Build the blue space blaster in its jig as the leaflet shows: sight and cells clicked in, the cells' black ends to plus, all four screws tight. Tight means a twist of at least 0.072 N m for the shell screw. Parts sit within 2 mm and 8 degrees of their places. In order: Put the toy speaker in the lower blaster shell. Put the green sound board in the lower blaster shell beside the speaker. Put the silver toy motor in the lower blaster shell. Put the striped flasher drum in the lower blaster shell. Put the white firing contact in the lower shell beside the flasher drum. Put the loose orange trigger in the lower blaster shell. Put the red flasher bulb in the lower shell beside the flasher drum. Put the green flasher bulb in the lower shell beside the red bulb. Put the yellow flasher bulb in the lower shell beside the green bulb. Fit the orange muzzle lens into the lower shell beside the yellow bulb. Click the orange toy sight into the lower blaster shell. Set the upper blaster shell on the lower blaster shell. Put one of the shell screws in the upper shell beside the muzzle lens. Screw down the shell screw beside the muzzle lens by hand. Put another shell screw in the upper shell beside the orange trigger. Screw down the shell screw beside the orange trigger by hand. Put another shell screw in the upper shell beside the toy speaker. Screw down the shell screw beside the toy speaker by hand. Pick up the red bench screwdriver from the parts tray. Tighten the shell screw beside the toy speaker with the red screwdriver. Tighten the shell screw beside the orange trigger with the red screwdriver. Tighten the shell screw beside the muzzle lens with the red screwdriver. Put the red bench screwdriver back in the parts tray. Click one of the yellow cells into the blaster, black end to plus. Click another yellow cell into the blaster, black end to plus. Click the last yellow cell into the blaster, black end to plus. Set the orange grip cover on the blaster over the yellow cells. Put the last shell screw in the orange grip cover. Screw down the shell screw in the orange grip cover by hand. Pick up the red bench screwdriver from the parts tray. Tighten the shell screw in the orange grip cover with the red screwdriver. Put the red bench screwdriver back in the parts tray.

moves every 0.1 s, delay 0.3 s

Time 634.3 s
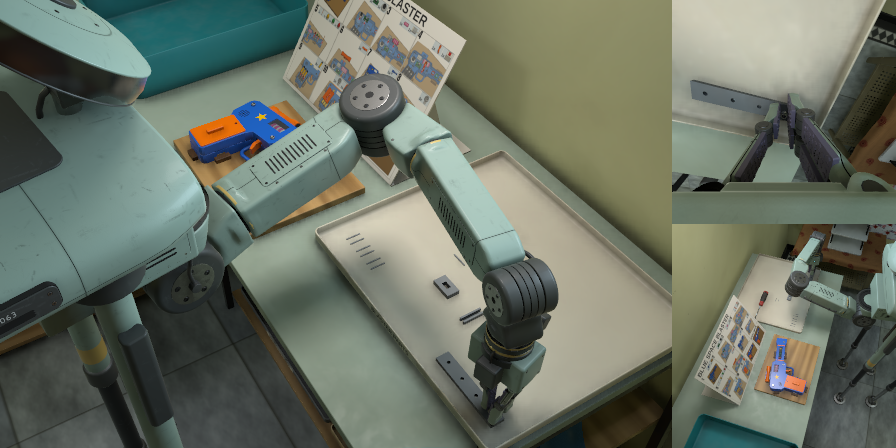C545 R552736404500600501571501429009e512670485

hold
R500495500
R500489500
R500481500
R500478500
R500480500
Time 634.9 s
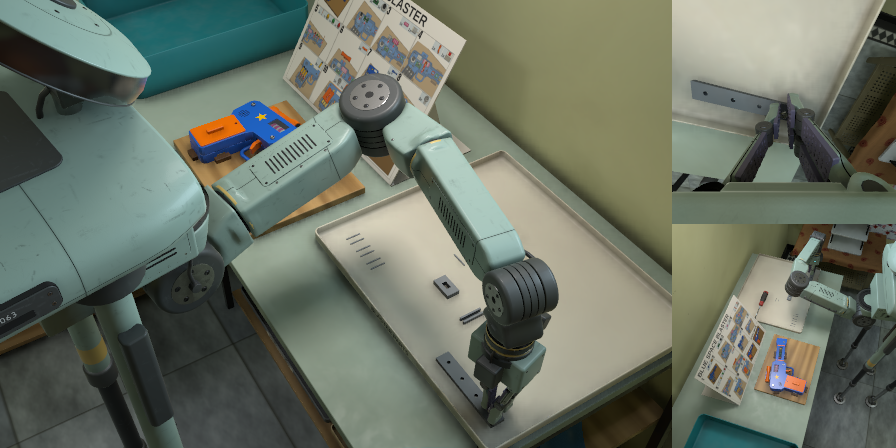C545 R552736404500600501571501429008e512669485

R500487500
hold
R500498500
hold
hold
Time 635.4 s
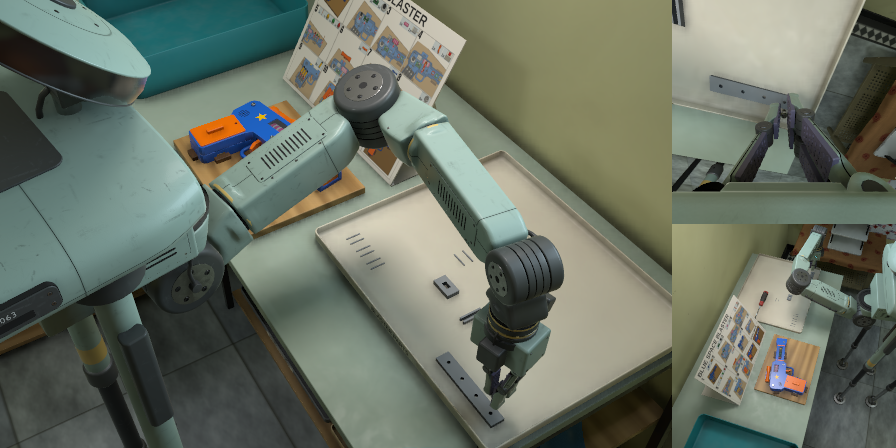C545 R552726404500600501571500429008e510665484

R499491502500499500500
R496481507500497500500
R486474520500490500500e485497520
R477473535500483500500e476503534
R471481548499478500500e464501542
R466490554500475501500e453496546
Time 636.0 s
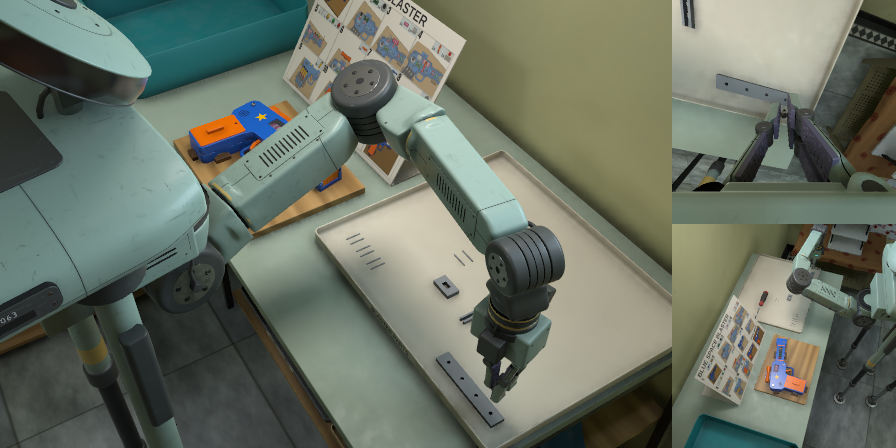C545 R552721405500600500572500431008e509663485

R463496557500473502500e445496545
R463499556500473502500e441498541
R464501556500473501500e437501537
R464500556500473501500e433503532
R463500556500473501500e430505526
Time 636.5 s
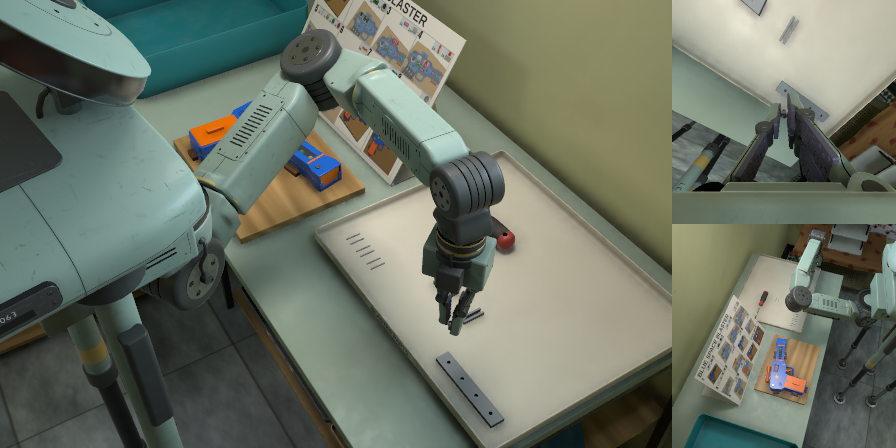C545 R538713426501600500591499459008e488662506

R462500557500473502500e424503520
R463500556500473501500e422499510
R463501556500473501500e422503504
R464501555500473501500e427508499
R464500555500473501500e431510493
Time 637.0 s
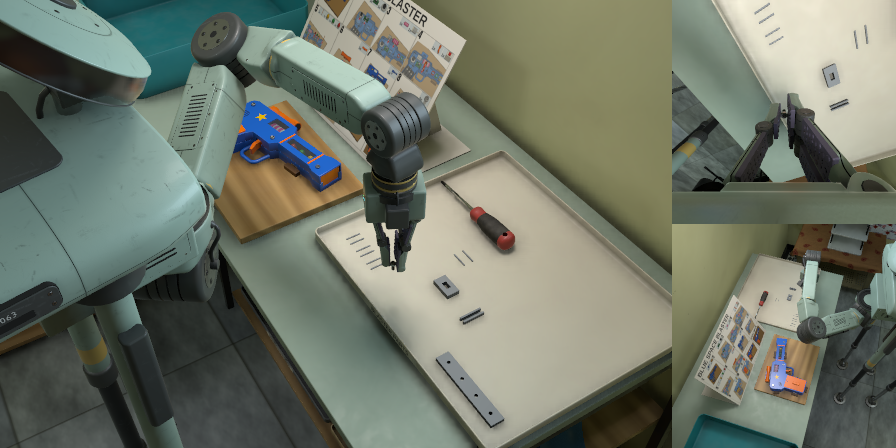C545 R516713458501600499599499511008e451664521

R463500555501473501500e434508487
R462500556501473501500e435503480
R462500556501473501500
R462501555500473501500e448493471
R462501555500473501500e455488469
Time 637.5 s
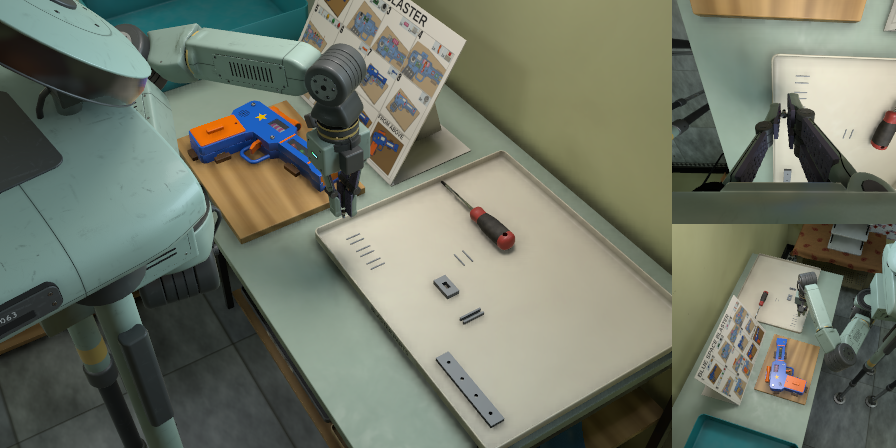C545 R496713486501600498582500557008e412668519

R462500555501473501500
R461500556501473500500
R463500555501474500500
R462500555501473501500
R462500555501473501500
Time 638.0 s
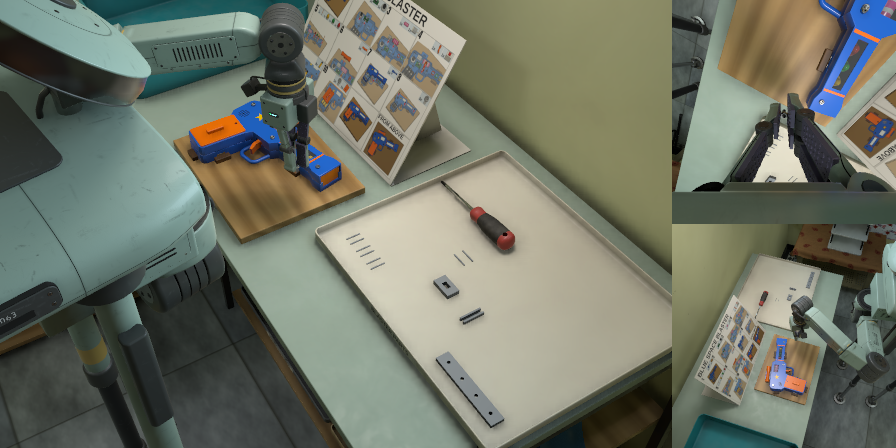C545 R475713515501600498545501589008e387666504

R463501554501474501500e493502494
R465502552501475501500
R470506543501479501500
R478509532501485501500
R487513519501491501500
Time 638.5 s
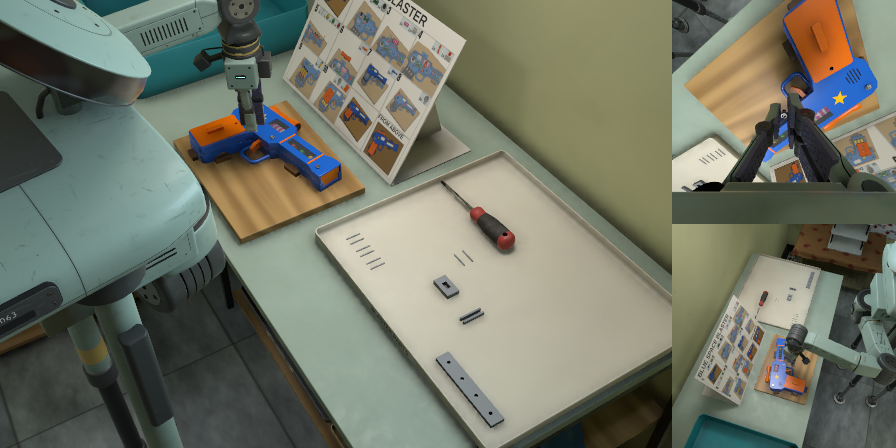C545 R455713543501600499499501600008e379666497

R495515509501496500500
R499510503501498500500
R500504501
hold
hold
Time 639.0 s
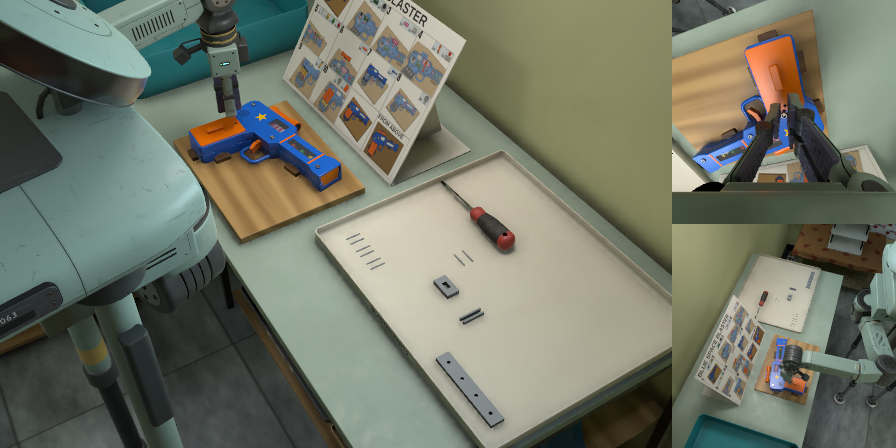C545 R445717557500600499475501597008e378668497

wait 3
R500502500
R500505500
R500505500
R500504500
R501503500
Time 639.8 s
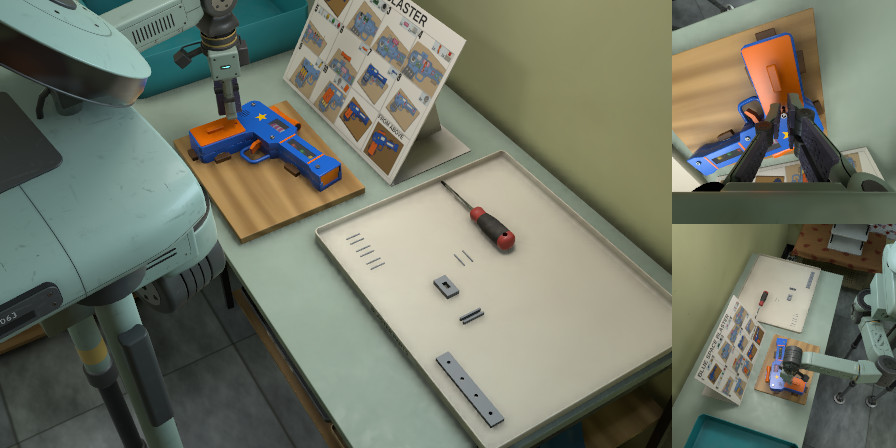C545 R445719557500600500474500597008e378669497

R501503500
hold
R500501501
R499500500
hold
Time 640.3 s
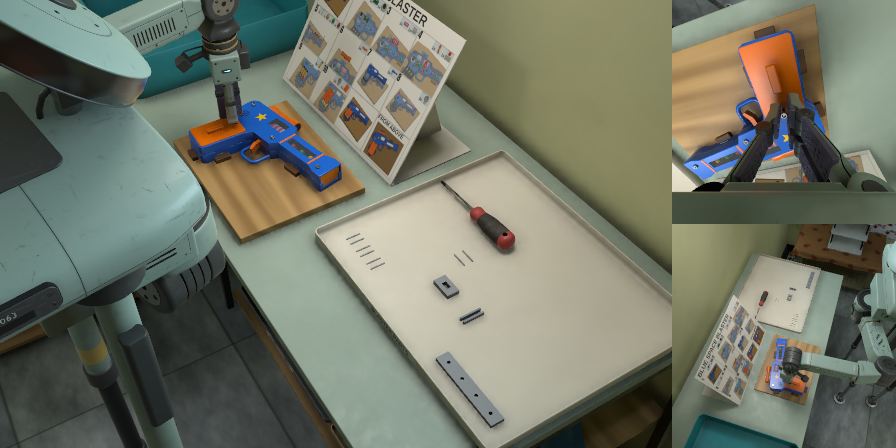C545 R445721557500600500474500597008e378670498

R499500499
hold
R501501500
hold
R501502500
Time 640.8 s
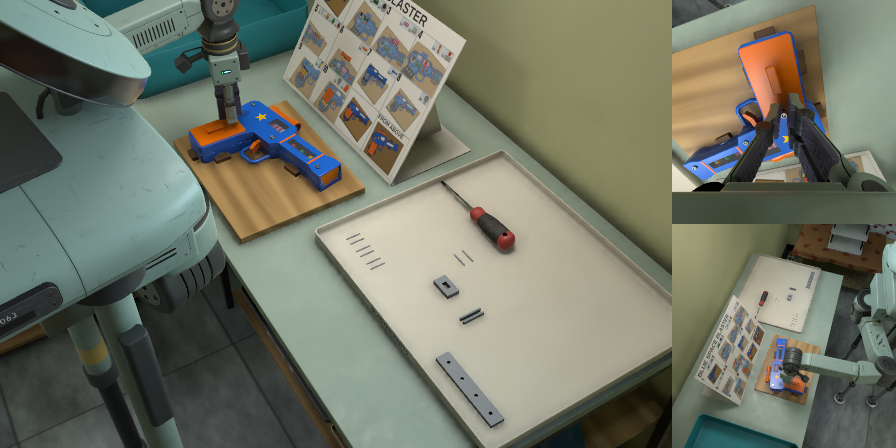C545 R445722557500600500474500597008e378670497

R500502500
R500502500
hold
hold
hold
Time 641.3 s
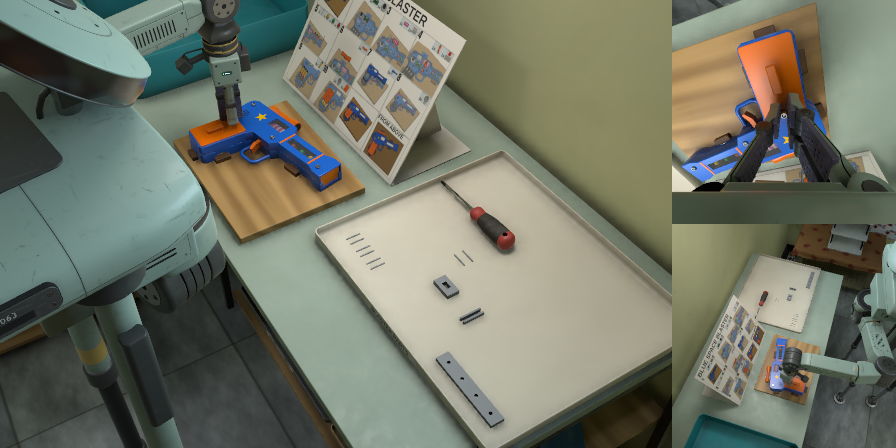C545 R445722557500600500474500597008e378670498

R500501500
R500503500
R500504500500502500500
R500503500500508500500
R500501501500526500500
R500500502500545500500
R501500503500554500500e500517506
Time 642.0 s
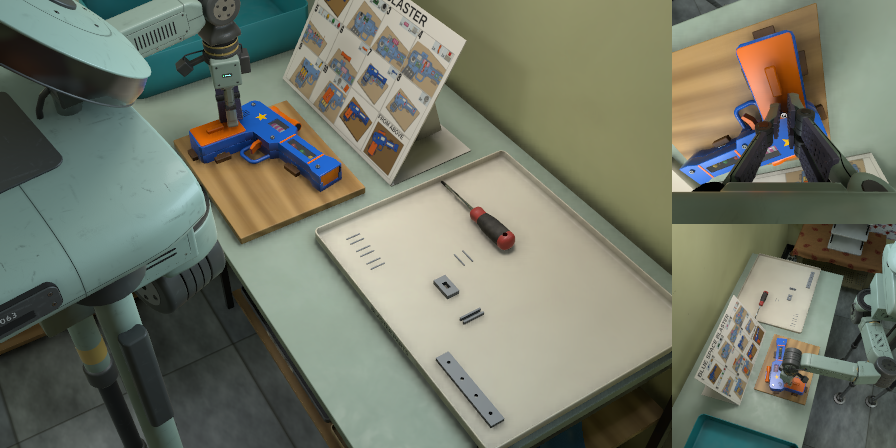C545 R445724557500600500475500597008e378670498

R501500503500556500500
R502500503500558499500
R502500503500557499500
R503500502501557500500e502497501
R503500501501556500500
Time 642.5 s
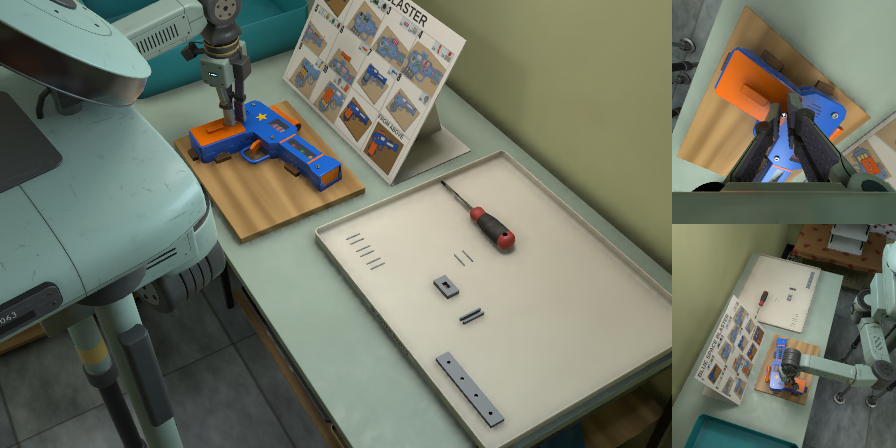C545 R445724558500600500539500592008e378676500

R503500501500556500500
R504500500500556500500
R504500500500557499500e501497500
R504500499500557499500e500492498
R503500499500556500500e501497500
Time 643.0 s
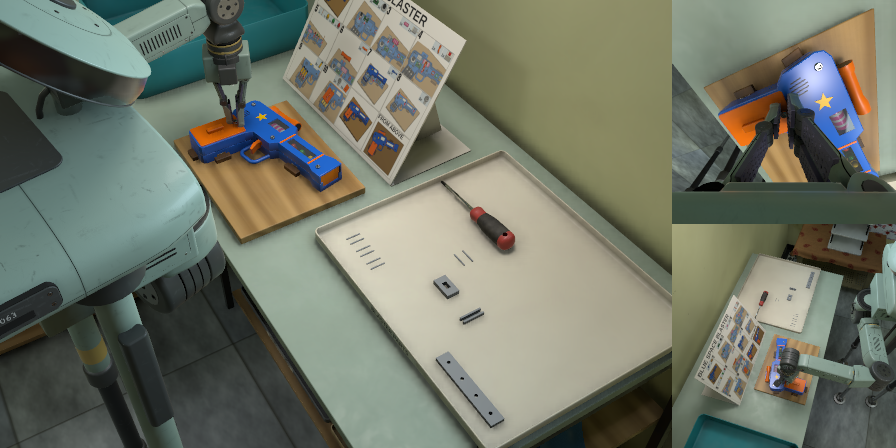C545 R446724559499600500600501503008e379678502

R503500498500556500500
R502500498500556499500e500501500
R502500497500556499500e499495498
R501500497500557500500
R501500497500557500500
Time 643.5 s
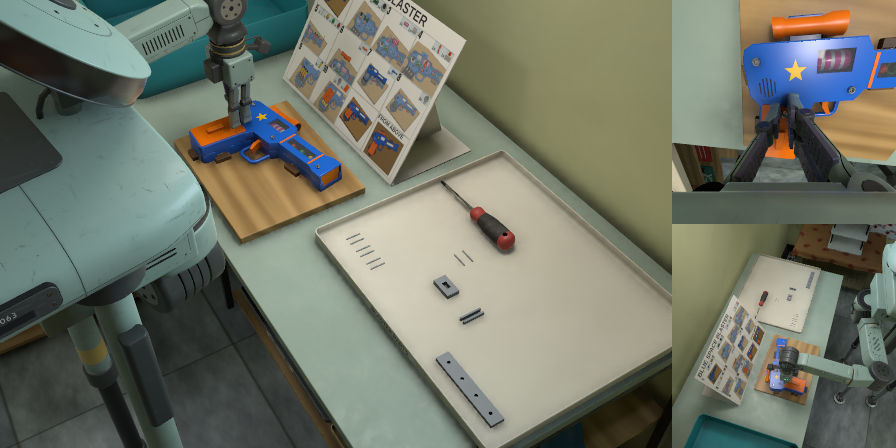C545 R448724559499600500562500421008e379678502

R500500497500557500500e499497498
R499500497500557500500e499493497
R499500498500556500500
R498500498500558500500e499504500
R498500499500557500500e498496497
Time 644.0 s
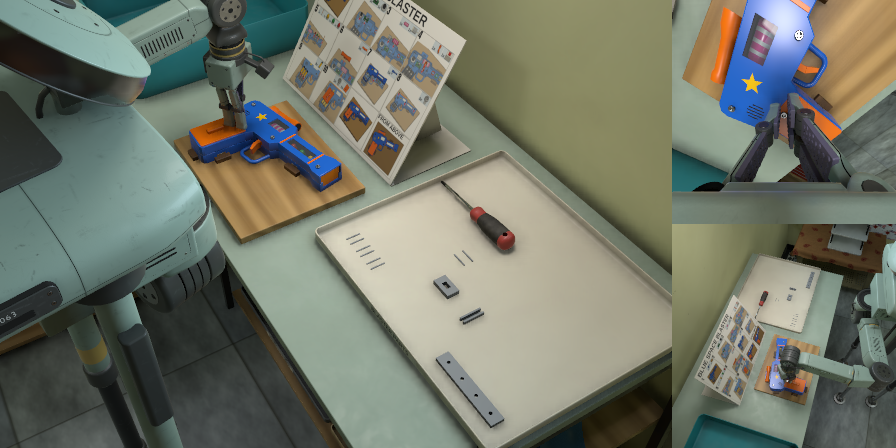C545 R448724557500600500454500411008e378678501

R498500499500554500500
R499500499500533500500
R500500500500513500500
hold
hold
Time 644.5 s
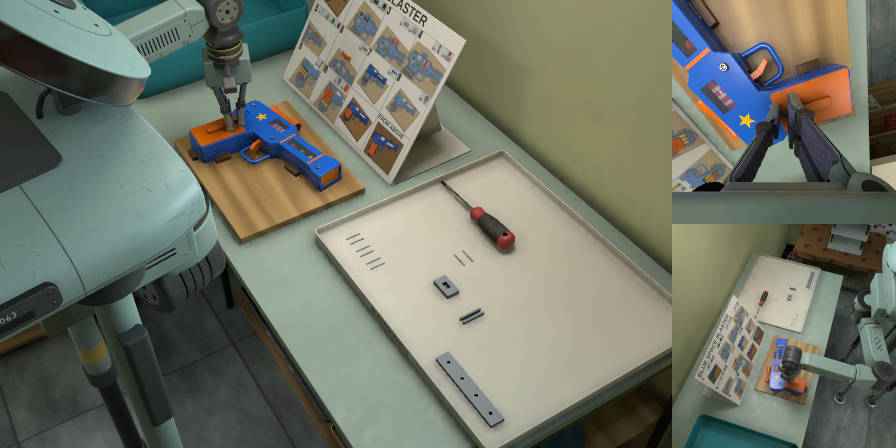C545 R447724556500600500401500483008e377677500

R501500500500499500514
R501499500500494500506
R502499500500474500500
R502499500500453500500
R503499501500443500500e504482498
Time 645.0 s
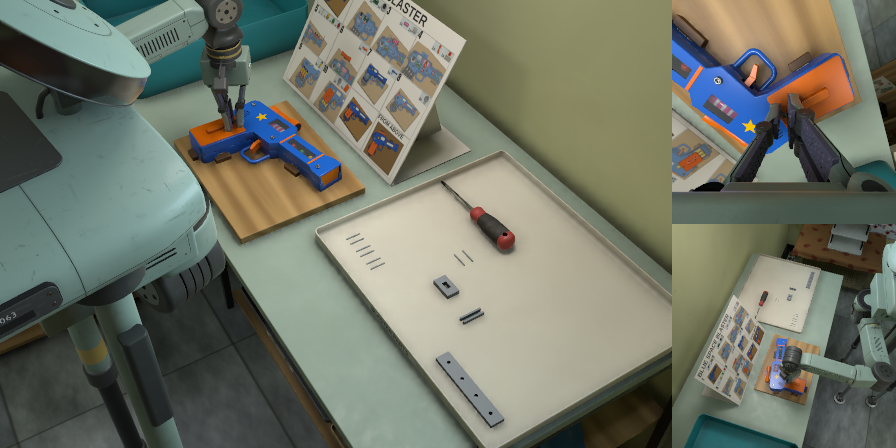C545 R446724556500600500400500503008e377678500

R503500501500442500500
R502500502500442500500
R501500503500441500500
R501500504500441500500
R501500503500441499500
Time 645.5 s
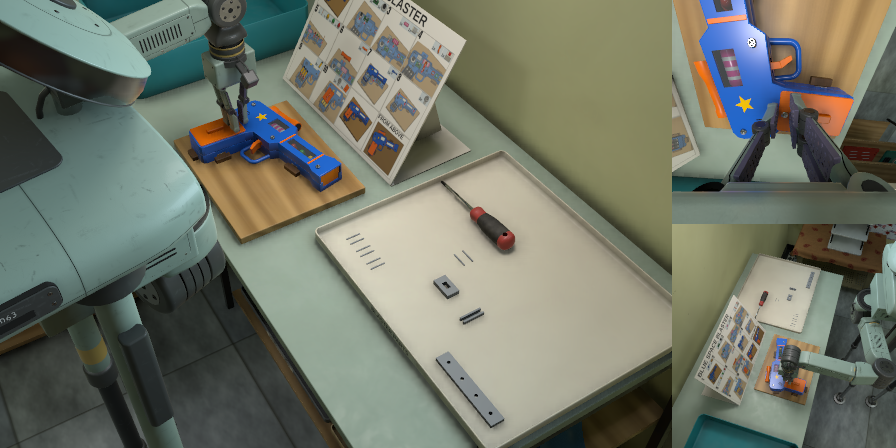C545 R448724557500600500426500433014e379672499

R500499503501442499500
R498500503500441500500e500499500
R498500503500441500500
R498501502500443500500e500503501
R497499502500441500500e499502500
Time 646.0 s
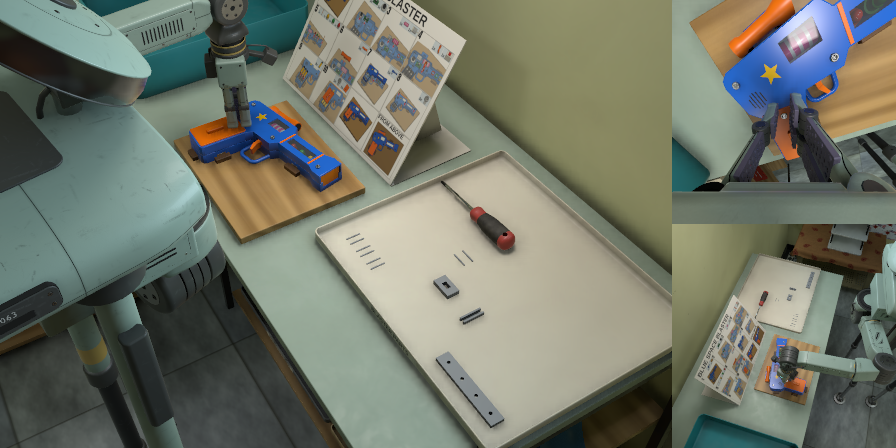C545 R448724558500600500513500401014e381664498

R497500501500441500500
R497500501500442500500e498501499
R497500500500441500500e498502499
R497500500500440500500e498502499
R497499499500440501500e498501498
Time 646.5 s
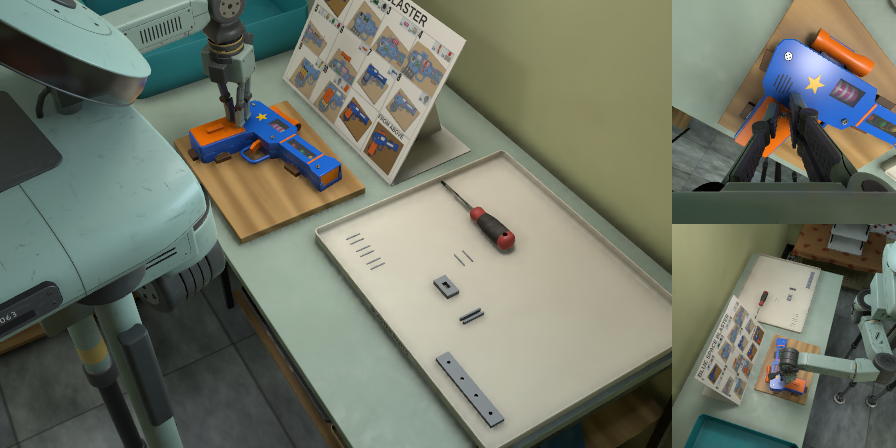C545 R447724559500600500596500473014e381664498

R497500498500442500500
R498501498500446500486e497503498
R499500498500463500500e497507501
R500501499500482500500
R500500500500497500500
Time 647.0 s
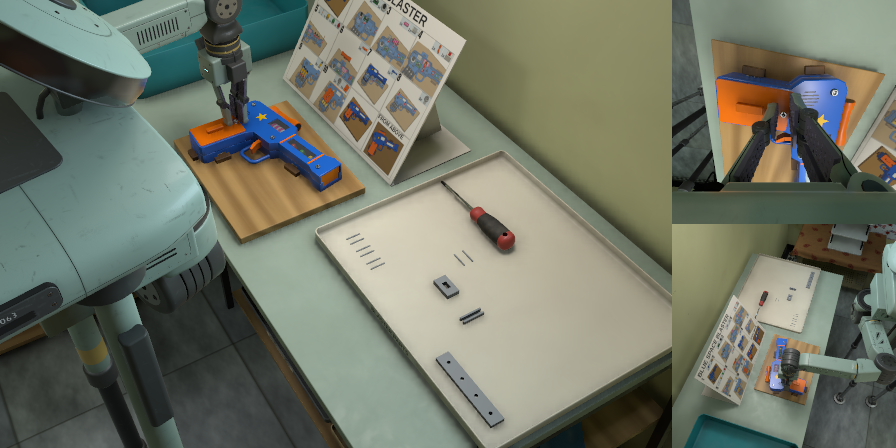C545 R445724559500600500570500572014e379665497

R500500501500509500500
R501500502500529500500
R502500502500548500500
R503500502500557500500
R503500502500558500500
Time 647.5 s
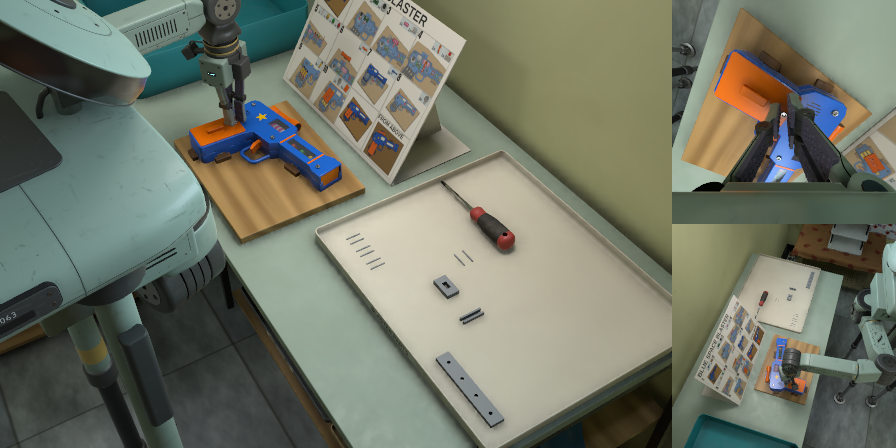C545 R445724558500600500546500589008e379667497

R503500501500558500500
R504500501500559500500
R504500500500558499500
R503500499500558499500
R503500499500559500500
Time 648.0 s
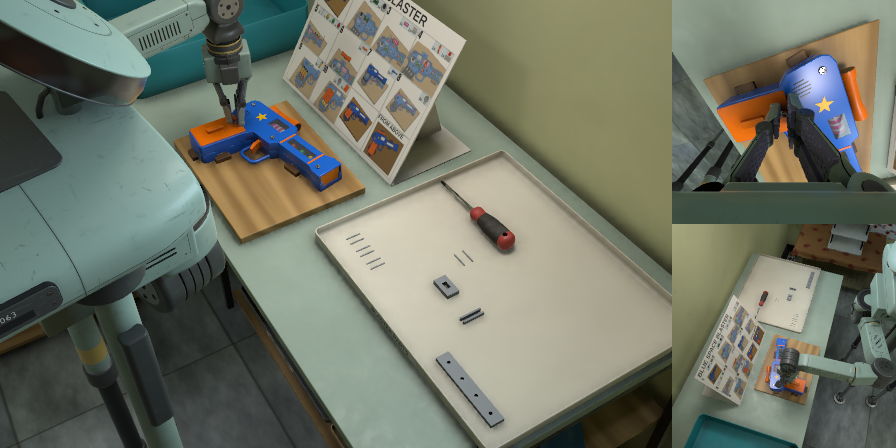C545 R446724559499600500599501512008e379673500

R503500498500558500500e500500500
R503500498500558500500
R502500497500558500500
R501500497499559500500e499500499
R501500497499558500500e499493497
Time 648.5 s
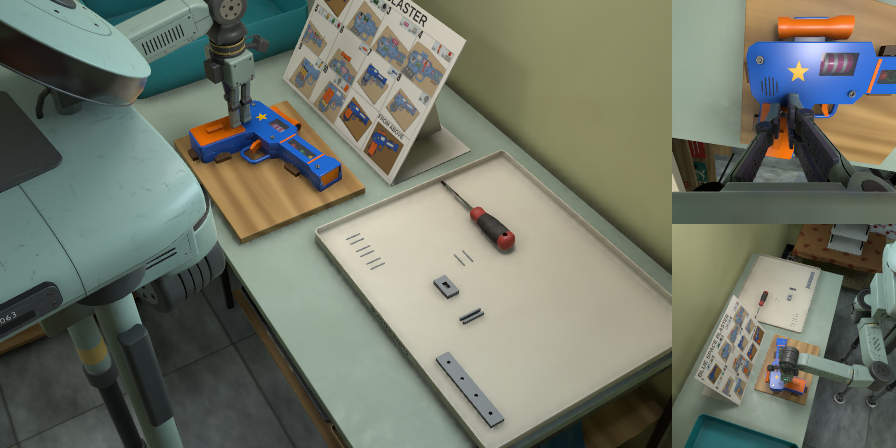C545 R448724559499600500567501425008e379677502

R500500497500558500500
R499500497500559500500
R499500497499559500500e498499498
R498500498499558500500e498495497
R498500498499560500500
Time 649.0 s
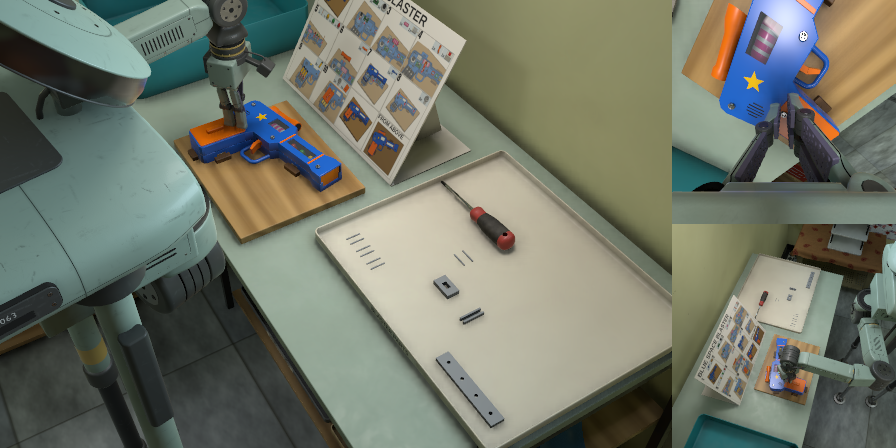C545 R448724557499600500458500409008e379677501

R498500499500555500500
R499500499500535500500
R500500500500513500500
hold
hold
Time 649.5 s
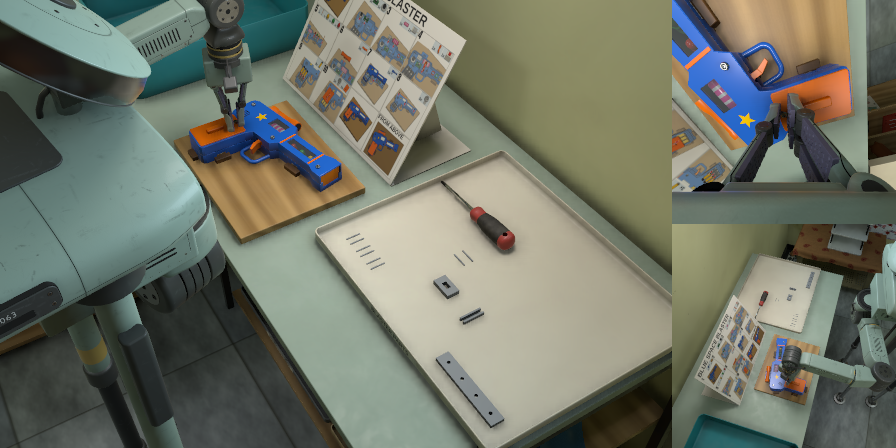C545 R447724556500600500400500491008e377679500

R501500500499499500515
R501500500500494500506
R502500500500475500500
R502500500500454500500
R502499501500443499500
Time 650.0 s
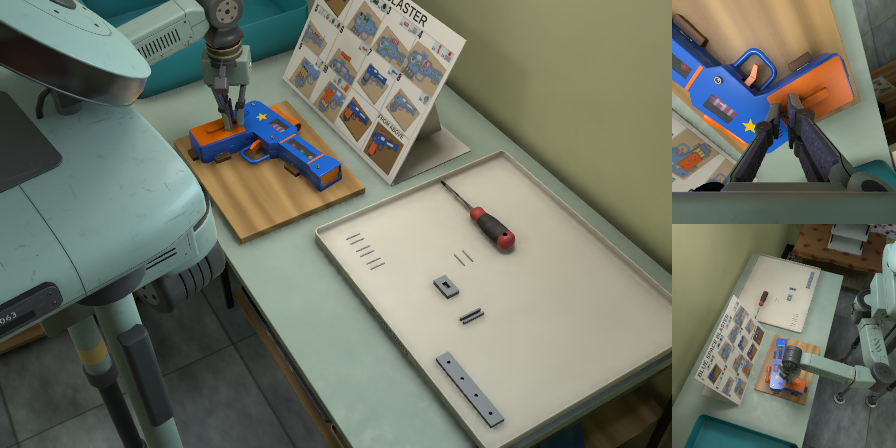C545 R446724556500600500400500503008e378680501

R502500502500442500500e502484497
R502500502500441500500
R502500502500441500500
R501499503500441500500
R500500503500442500500
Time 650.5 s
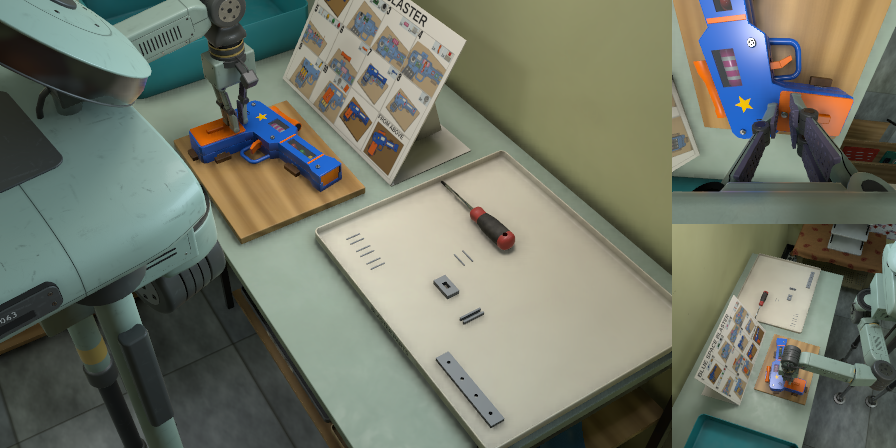C545 R448724557500600500426500433014e378675500

R500500503501441500500
R499500503501441500500
R498499503500443500500e501493498
R498500503500441500500e500500500
R498500502500441500500
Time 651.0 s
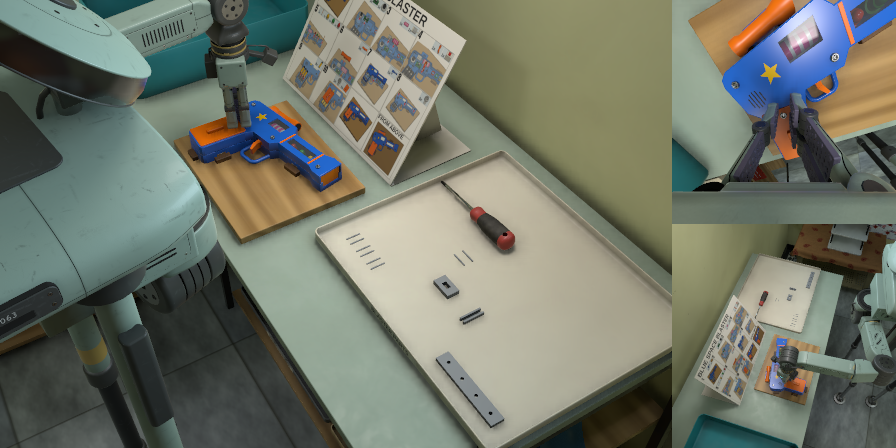C545 R448724558500600500524500403014e380667499

R497500501501442500500e498502499
R496499501501442500500
R497501500500441500500e498500498
R497500500500442500500e498504500
R497500499500443500500
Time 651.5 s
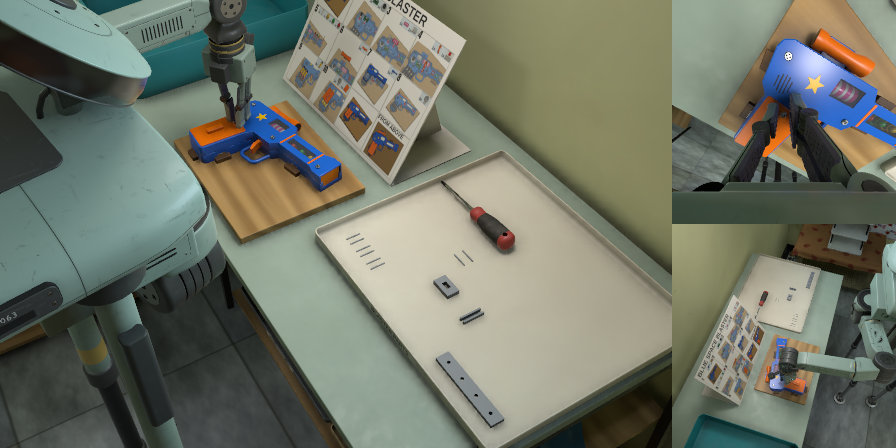C545 R447723559500600500593500463014e381665498

R497500498500441500500e497501498
R498500497500446500486e497503499
R499501498500462500500
R499500500500482500500
R500500500500497500500
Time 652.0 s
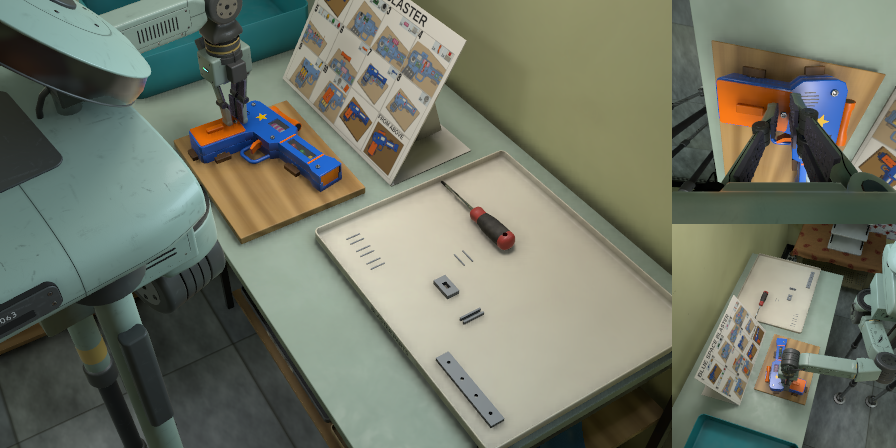C545 R445724559500600500577500564014e380665497

R500500501500509500500
R501500502500529500500
R502500502500548500500
R503500502500556500500
R503500502500558500500
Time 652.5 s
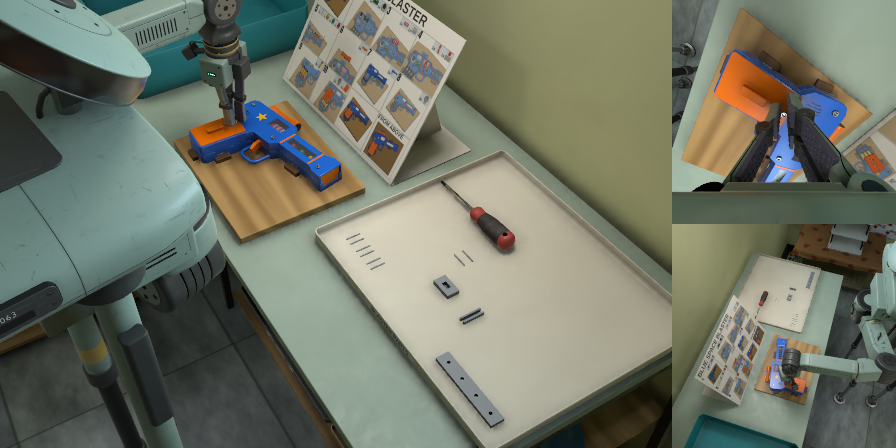C545 R445724558500600500546500589008e379665497

R503500501500558499500
R504500501500559499500
R504500500500559499500
R504500499500559500500
R503500499500559500500
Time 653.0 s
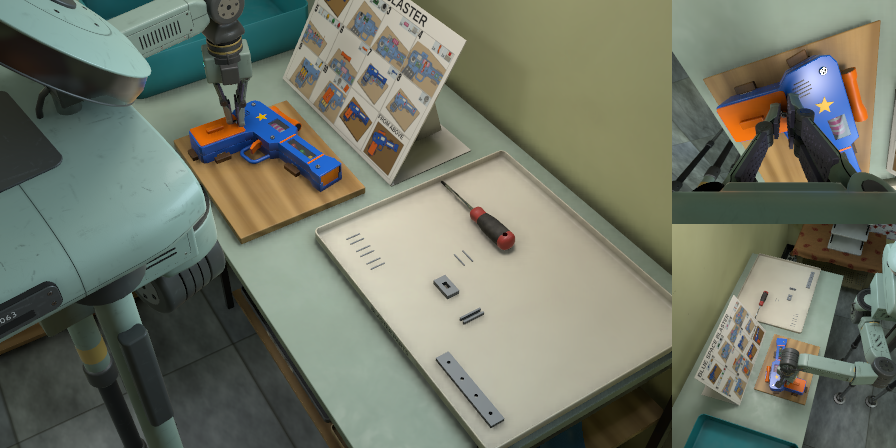C545 R446724559499600500597501523008e379672500

R503500498500559499500
R502500498500559499500e500501500
R502500497500558500500
R501500497500558500500
R501500497500559500500e499503500
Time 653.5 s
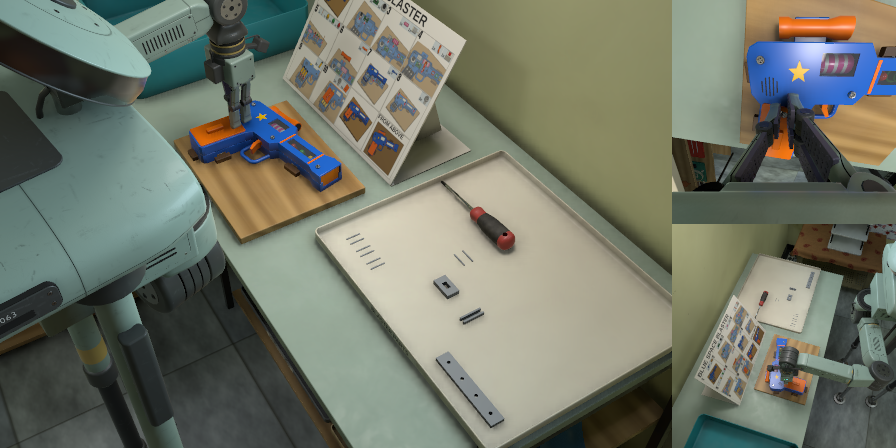C545 R448724559499600500559500419008e379678502

R500500497499559500500e499492497
R499500497499558500500
R499500498500559500500
R498500498500558500500e498496497
R498500499500558500500
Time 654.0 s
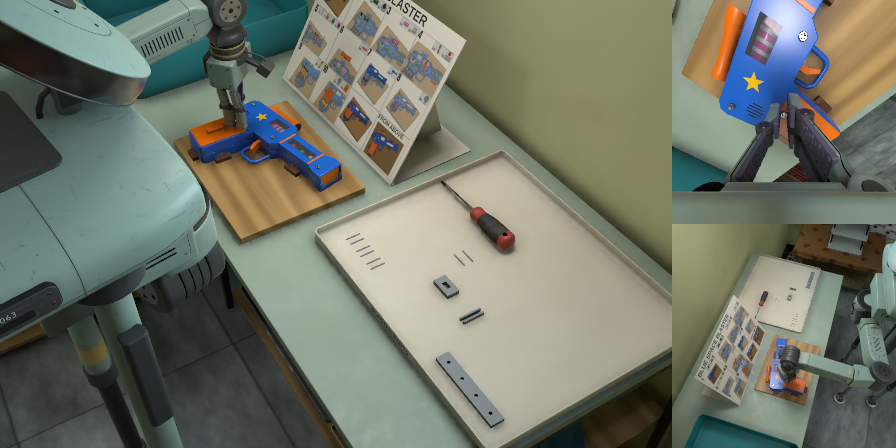C545 R448724557500600500458500409008e379677501

R498500499500555500500
R499500499500534500500e499503500
R500500500500513500500
hold
hold
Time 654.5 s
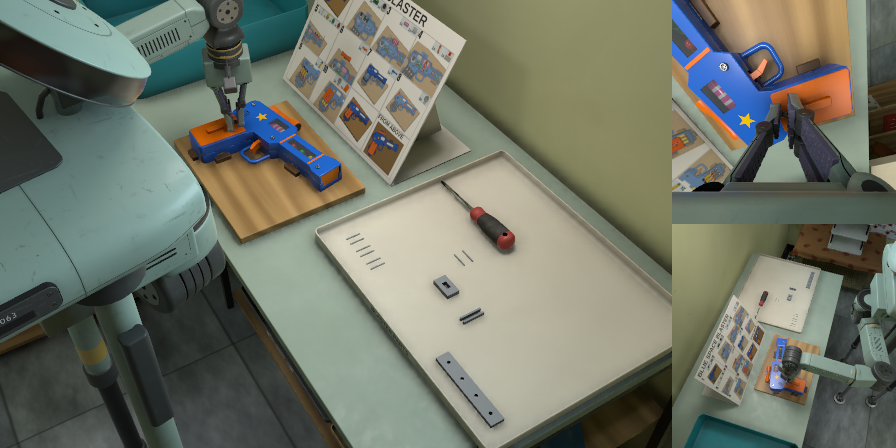C545 R447724556500600500400500492007e377678500

R501499500500499500515
R501499500500494500506
R502500500500474500500
R502500500500454500500
R503500501500444500500
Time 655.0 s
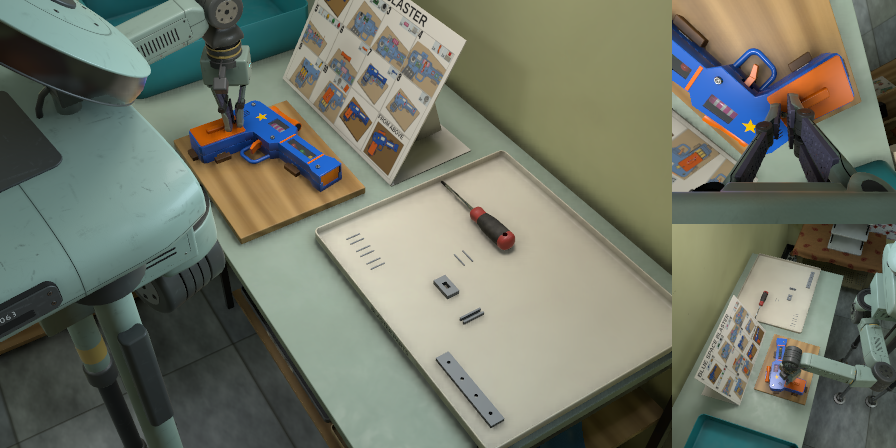C545 R446724556500600500400500503008e377678500

R503500502500442500500
R502500502500441500500
R501500502500441499500
R501500503500442499500
R500500504500442500500
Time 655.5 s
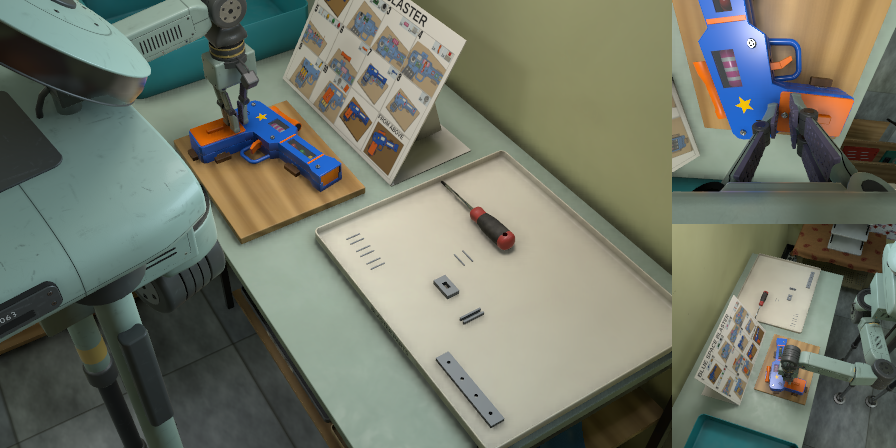C545 R448724557499600500426500433014e379673500

R500500503500442500500
R499500503500442500500e502492498
R498500503500442500500e501497499
R498500503500441500500
R497500502501442500500e499500499
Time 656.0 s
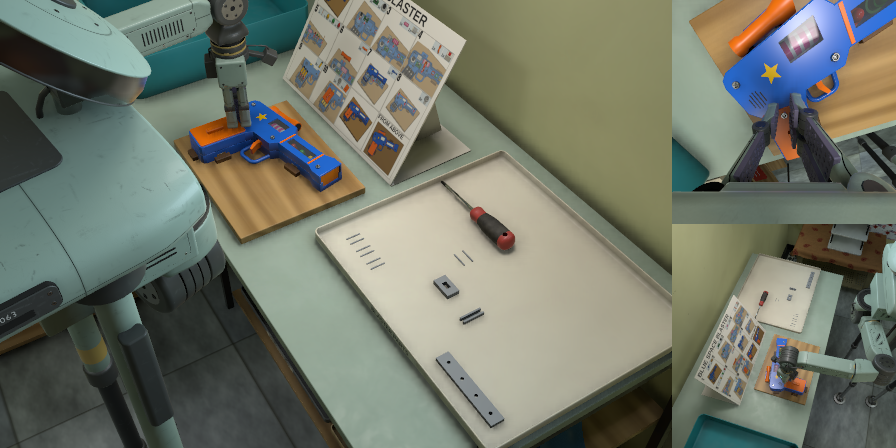C545 R448724558500600500524500403014e380666499

R497500501500441500500e497503499
R497500500500441500500e498499498
R497500500500441500500e498501499
R497500499500441500500
R497500499500441500500e498502499
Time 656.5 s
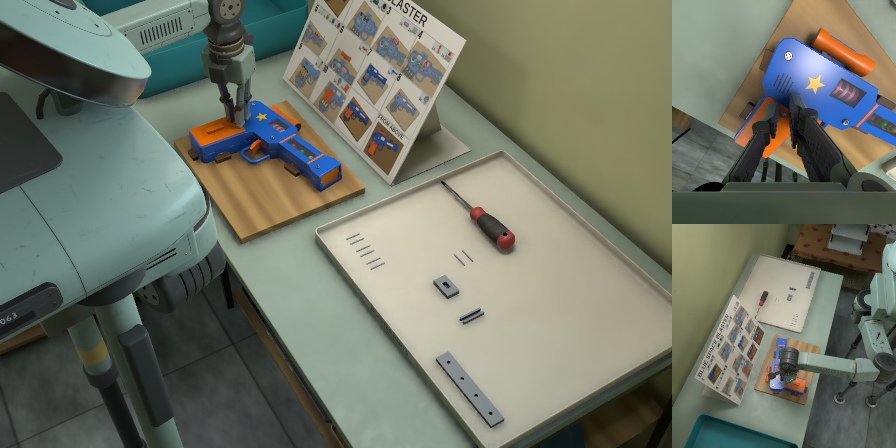C545 R447724559500600500596500473014e380665498

R497500498500441501500e498502499
R498500498500444500486
R499500499500463500500
R499500499500483500500
R500501500500498500500
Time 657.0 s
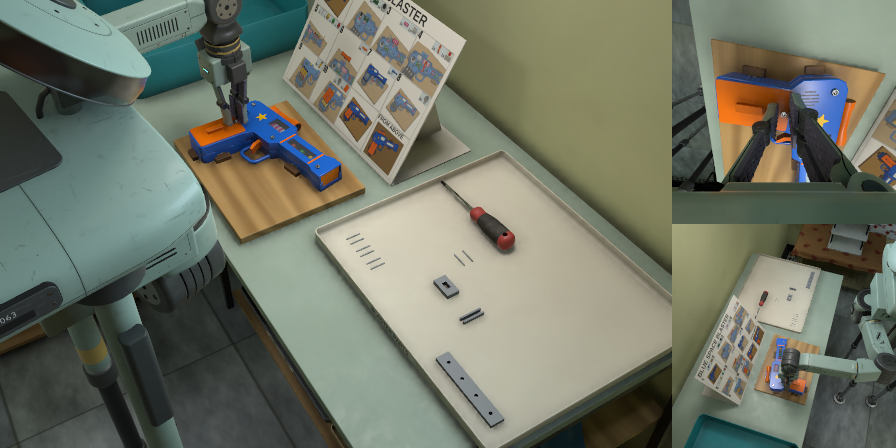C545 R445724559500600500569500572014e379665497

R501501501500509500500
R501501501500529500500
R502501502500548500500
R503501502500557500500
R503501502500559500500
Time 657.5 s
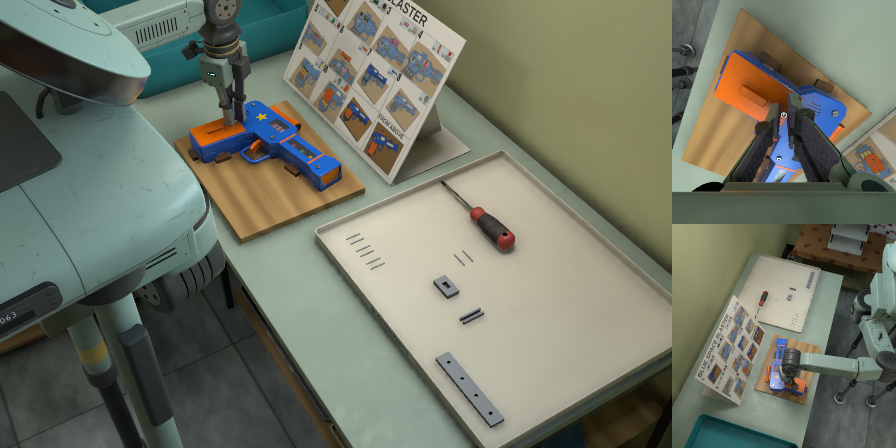C545 R445724558500600500546500589008e380663496

R504501501500559500500
R504501501500560500500e500518507
R504501500500559500500
R503501499499559499500
R503501498499560499500
